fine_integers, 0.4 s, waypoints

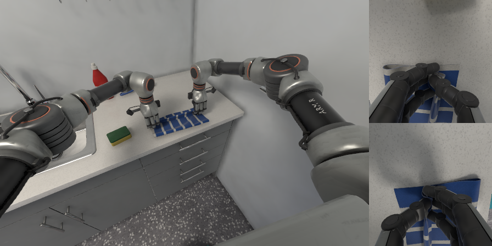R 703 -259 159, 0 0 -100, -99 -16 0, 0, tips 0 -8 145, 23 -2 145, 0 9 148, -23 -3 146. L 667 -6 159, 0 -1 -100, 99 16 0, 0, tips 0 7 145, 23 4 143, 0 -9 149, -23 3 144. Base. Camera 128 -22 683, 68 -19 -71, -27 -96 0
70342,-25865,15870,23893,-20366,-15,0,0,-796,14514,2303,-231,14465,0,865,14845,-2303,-256,14603,66748,-614,15919,20300,23906,-52,0,0,657,14477,2303,434,14348,0,-941,14861,-2303,285,14426,0,0,0

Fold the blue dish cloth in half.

70387,-25880,15842,23889,-20374,-13,1281,0,-1845,14453,2303,1368,14623,0,1674,14639,-2303,1331,14653,66796,-532,15898,20284,23917,-52,1075,0,1767,14423,2303,-1417,14654,0,-1644,14657,-2303,-1320,14629,2,-8,-1
